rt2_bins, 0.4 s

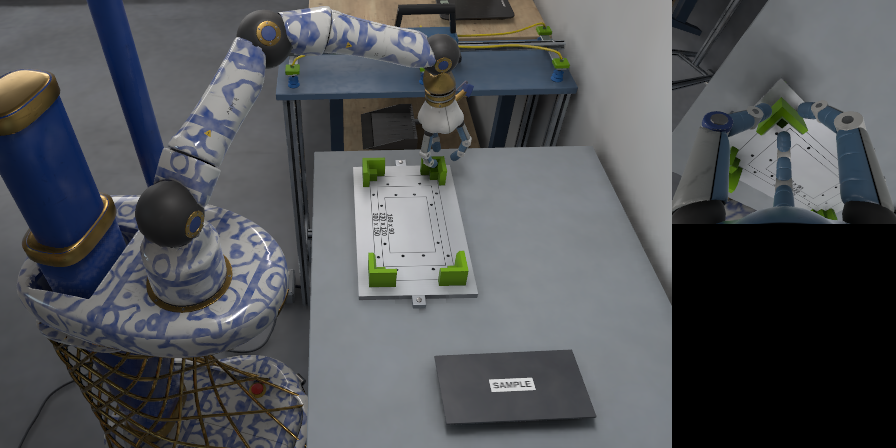R 461 430 57, 10 10 -99, 52 -85 -3, 36, tips 0 -25 147, 23 13 147, -23 13 147. Base. Camera 541 -614 884, -21 67 -71, 96 28 -2

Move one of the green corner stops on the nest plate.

0 128 127 114 128 128 128 227 128 134 126 121 124 125 135 124 125 128 128 128
